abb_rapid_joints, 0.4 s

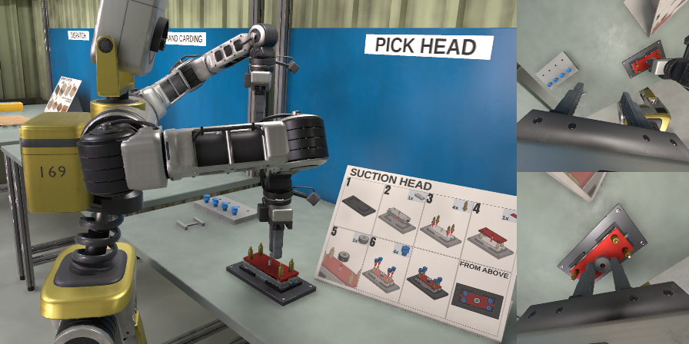R joints 96 2 -113 92 -84 67 -93, 381 48 88, 0 -1 -100, 0 -100 1, 28. L joints 118 60 -86 105 -68 113 -145, 380 280 371, 0 0 -100, -26 -97 0, 68. Torso joints 478. Base. Camera 133 -929 563, 19 94 -27, 98 -19 3
T_ROB_R: MoveAbsJ [96.3,2.4,-113.0,92.0,-84.0,67.5,-92.8], vmax, fine, tool0;
T_ROB_R: g_MoveTo 28.4;
T_ROB_L: MoveAbsJ [118.0,59.7,-86.1,104.7,-67.9,112.8,-145.1], vmax, fine, tool0;
T_ROB_L: g_MoveTo 67.7;
Set_torso [477.8];
Set_base [0.0,0.0,0.0];

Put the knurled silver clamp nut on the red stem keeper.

T_ROB_R: MoveAbsJ [95.7,2.3,-113.2,91.6,-84.6,67.2,-92.8], vmax, fine, tool0;
T_ROB_R: g_MoveTo 18.4;
Set_base [-0.2,0.0,0.0];
